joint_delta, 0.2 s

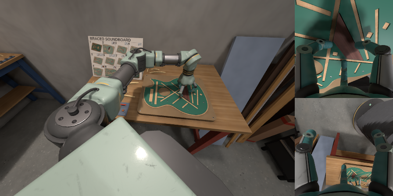R joints 122 67 -98 132 -108 120 95, 331 -300 220, 0 0 -100, -35 94 0, 142, tips 0 -82 147, 71 41 147, -71 41 147. L joints 82 36 -85 80 -126 99 -38, 591 211 37, 7 -10 -99, 62 -78 12, 63, tips 0 38 140, 35 -19 141, -35 -19 141. Torso joints 360. Base. Head 45 50. Camera 80 54 530, 45 46 -77, 71 -71 0

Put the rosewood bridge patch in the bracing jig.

R501501500501500500500500i500500500m500500500 L560473464470508572467502t500501500i499500500m500500499 B500500500
